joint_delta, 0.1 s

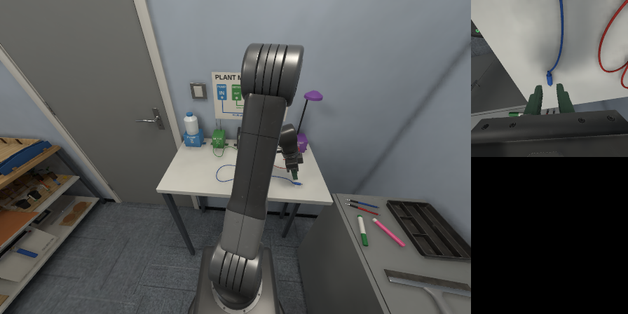R joints 18 34 101 -30 46 105, 448 -266 946, -6 -36 -93, 98 -20 1, 24. Torso joints 455. Base. Head 1 41. Camera -84 1 1505, 76 2 -65, 2 -100 0

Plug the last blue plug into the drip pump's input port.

R519532499482471499500 B500500500
